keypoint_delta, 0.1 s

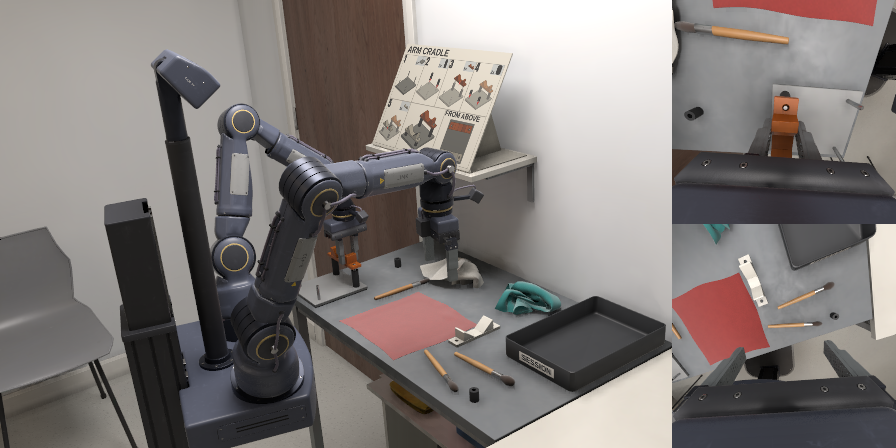R 155 671 1465, 0 100 0, 28 0 -96, 110. L -53 823 1903, 0 100 0, -87 0 -50, 32. Base. Camera 913, -4 35 93, 99 11 0

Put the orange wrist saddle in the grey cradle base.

R500500500 L499502500528500515474500485
